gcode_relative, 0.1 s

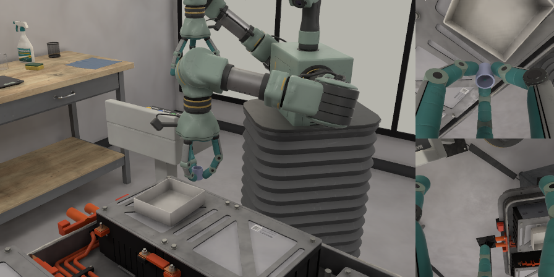R 383 9 357, 0 0 -100, 0 100 0, 142, tips 0 -82 147, 71 41 147, -71 41 147. L 439 448 219, 0 0 -100, 33 -94 0, 19, tips 0 18 146, 15 -9 146, -14 -8 146. Camera 566 1371 681, -15 -91 -38, -99 16 0

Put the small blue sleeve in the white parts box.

T2 G91 G1 X7.6 Y-6.9 Z-3.0 A0.2 B0.3 C-1.5 S4.3
